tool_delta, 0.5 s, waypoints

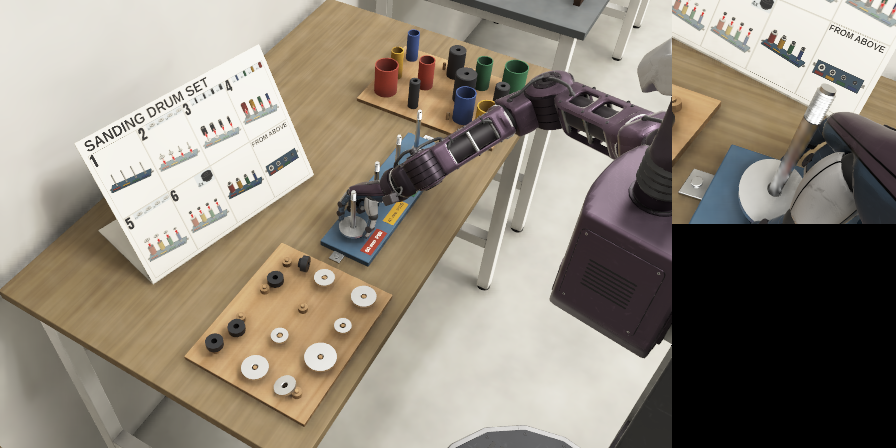R 29 1081 967, -26 92 -27, -75 -2 66, 34, tips 12 6 105, 13 69 105, 5 38 53, -9 35 47, -18 35 43. Base. Camera 1107, 0 74 67, 100 0 0

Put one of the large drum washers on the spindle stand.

R500500501500499499485t500503500i500497500m500500500r501499501l500500500 B500500500
